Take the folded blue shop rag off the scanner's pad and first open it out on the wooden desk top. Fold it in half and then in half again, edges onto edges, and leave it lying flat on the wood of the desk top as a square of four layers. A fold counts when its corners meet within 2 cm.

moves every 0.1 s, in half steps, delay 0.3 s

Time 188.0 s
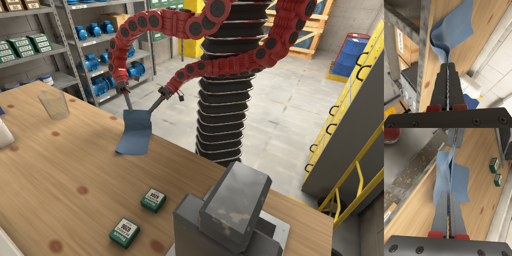C538 R426646470534572439502435424003e430555508 L449646470434559452496434425003e544600510

R498488445540500502500e505458380 L496484443540500502500e485464411
R501490439542500502500e513468370 L496490441542502502500e487472397
R504498430546500501500e515478355 L499496439546502503500e486482385
R504502428550500501500e514486346 L500498433548502501500e491480367
R502504428550500501500e515496342 L499500435550502501500e491478351
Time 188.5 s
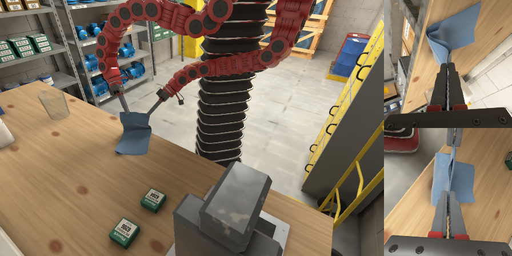C538 R424643460535585460501457410003e426541489 L448643460433566467502457410003e542593498

R500506429550500501500e523512340 L497502435550504501500e498466330
R500508431548500503500e533530339 L500506433550504501500
R499510435546500503500e543544344 L507516434549504499500
R502512444540500502500 L513514437542500500500
R503506462528498502500 L517508450531498498500e498460389
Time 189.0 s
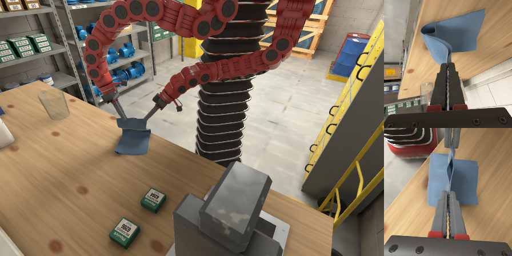C538 R424643447535593488501487401003e429538461 L447643448432572488502485401003e540590475

R503502480 L512500471e497474439
Le492482471
hold
hold
hold
